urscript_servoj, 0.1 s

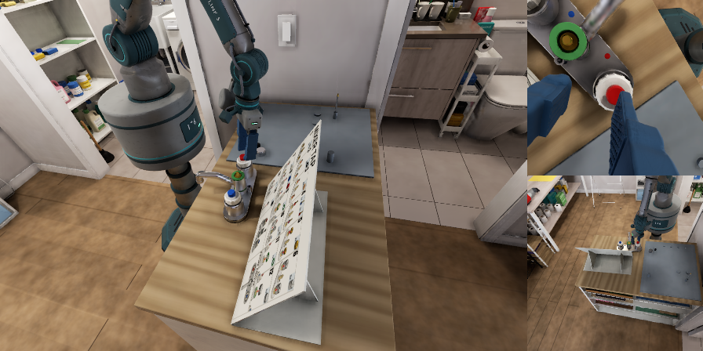R joints 20 36 116 -12 37 -48, 442 -180 129, -18 -7 -98, -61 79 6, 42. Torso joints 305. Base. Camera 694 -761 615, -23 68 -70, 97 24 -8
servoj([0.3446, 0.6297, 2.0207, -0.2047, 0.6486, -0.8373])
rq_move(137)
set_torso([0.305])
set_base([0.000, 0.000, 0.0000])

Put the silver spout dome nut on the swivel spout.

servoj([0.3158, 0.6070, 2.0677, -0.2200, 0.5895, -0.9479])
